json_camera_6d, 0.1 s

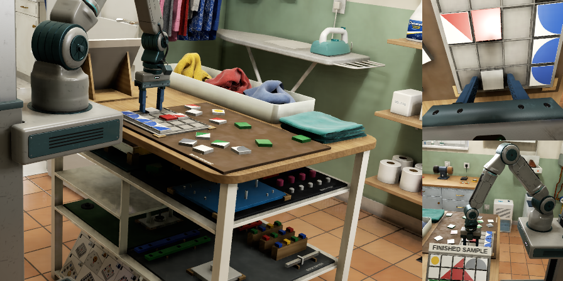R -199 -110 1937, -9 95 30, -75 14 -65, 57. Base. Camera 523, 8 -95 -30
{"arm": {"position": [-0.199, -0.110, 1.937], "rotation": [0.655, 0.280, -0.701, -0.750, 0.136, -0.647], "gripper": 0.057}, "base": [0.000, 0.000, 0.000]}

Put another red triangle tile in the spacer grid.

{"arm": {"position": [-0.197, -0.116, 1.936], "rotation": [0.656, 0.280, -0.701, -0.750, 0.133, -0.648], "gripper": 0.057}, "base": [0.000, 0.000, 0.000]}
